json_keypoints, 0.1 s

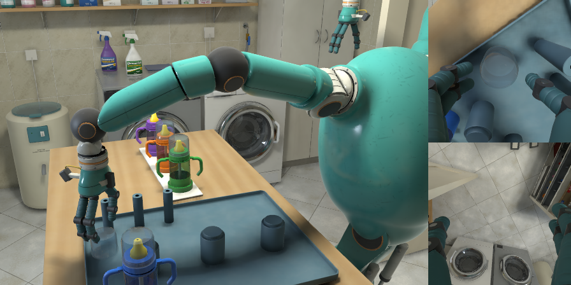R 336 -284 338, 0 0 -100, 0 100 0, 126, tips 0 -75 146, 12 74 147, -12 74 147. L 167 802 73, -1 0 -100, 56 -83 -1, 66, tips 0 42 145, 12 -41 146, -12 -41 146. Base. Camera -595 1083 580, 73 -57 -37, -62 -79 0
{"right": {"points": [335.4, -283.9, 457.8, 335.8, -356.8, 337.8, 335.9, -210.7, 337.9], "thumb": [0.0, -74.9, 145.6], "index": [11.5, 73.6, 146.7], "middle": [-11.5, 73.6, 146.7]}, "left": {"points": [168.5, 802.0, 193.1, 191.6, 766.2, 72.9, 143.3, 837.8, 73.3], "thumb": [0.0, 42.3, 144.8], "index": [11.5, -41.3, 146.5], "middle": [-11.5, -41.2, 146.3]}, "base": [0.0, 0.0, 0.000]}

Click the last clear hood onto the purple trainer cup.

{"right": {"points": [335.5, -283.8, 457.8, 335.9, -356.8, 337.7, 336.0, -210.7, 337.9]}, "left": {"points": [168.0, 801.5, 176.2, 191.2, 765.6, 55.9, 142.7, 837.5, 56.4], "thumb": [0.0, 42.5, 144.8], "index": [11.5, -41.9, 146.5], "middle": [-11.5, -41.6, 146.4]}, "base": [0.0, 0.1, 0.000]}
